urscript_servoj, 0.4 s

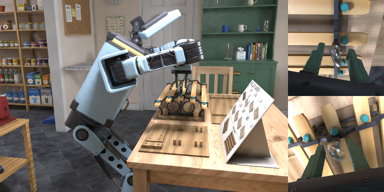R joints 136 15 -91 111 -76 88 23, 390 2 955, 0 0 -100, -95 30 0, 41. L joints 124 73 -81 80 89 -102 -17, 502 552 955, 0 0 -100, 41 91 0, 41. Torso joints 354. Base. Camera 198 -1473 1250, -2 97 -23, 100 1 -2
servoj([2.3684, 0.2544, -1.5867, 1.9365, -1.3224, 1.5289, 0.4055]) # right
rq_move(160) # right
servoj([2.1704, 1.2692, -1.4118, 1.3979, 1.5552, -1.7861, -0.2963]) # left
rq_move(160) # left
set_torso([0.354])
set_base([0.000, 0.000, 0.0000])

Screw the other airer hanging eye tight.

servoj([2.3880, 0.2553, -1.6039, 1.9345, -1.3088, 1.5111, 0.5701]) # right
rq_move(255) # right
servoj([2.1950, 1.2672, -1.4447, 1.3984, 1.5596, -1.7791, -0.4657]) # left
rq_move(255) # left
